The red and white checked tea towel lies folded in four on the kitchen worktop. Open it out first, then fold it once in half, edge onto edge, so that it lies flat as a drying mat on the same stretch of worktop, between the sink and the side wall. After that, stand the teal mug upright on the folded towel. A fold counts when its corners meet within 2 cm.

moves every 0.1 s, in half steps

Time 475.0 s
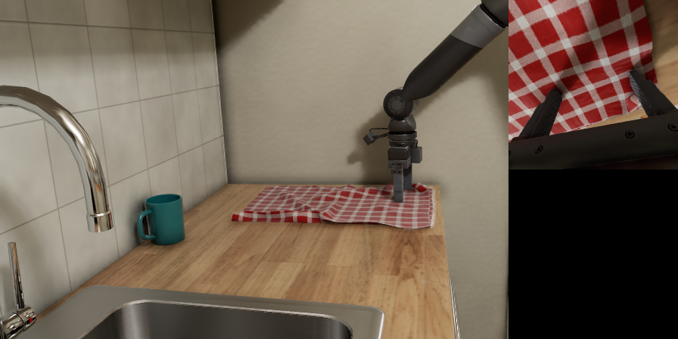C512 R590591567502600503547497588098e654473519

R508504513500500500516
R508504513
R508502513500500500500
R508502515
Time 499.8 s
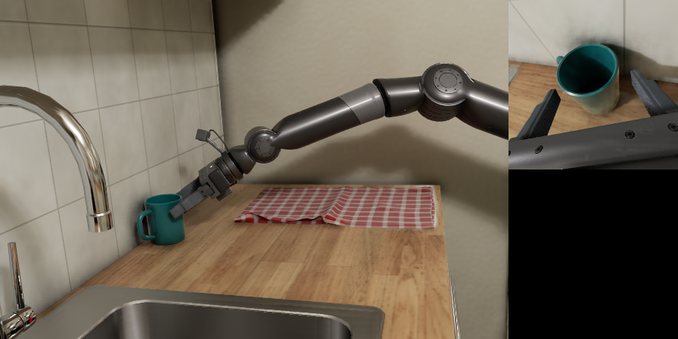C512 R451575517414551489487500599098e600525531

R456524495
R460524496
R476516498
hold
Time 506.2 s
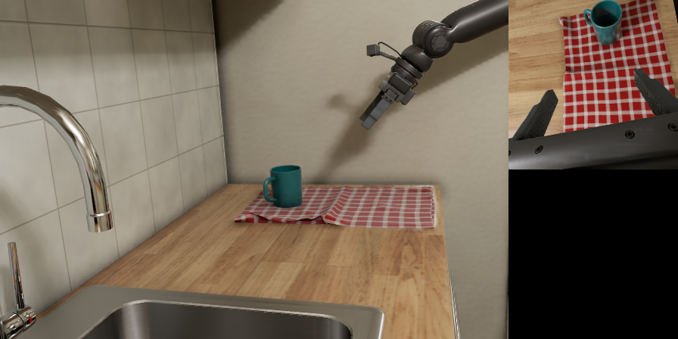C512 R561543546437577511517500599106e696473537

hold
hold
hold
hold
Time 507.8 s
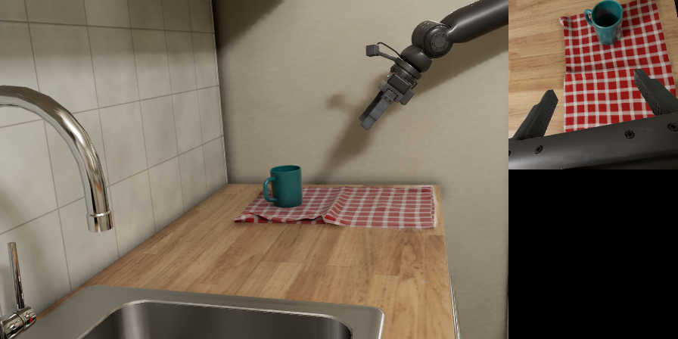C512 R561543546437577511517500599106e696473538

hold
hold
hold
hold
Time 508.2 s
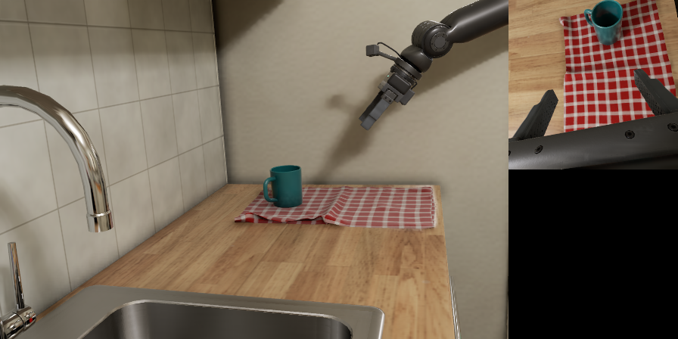C512 R561543546437577511517500599106e696473538

done
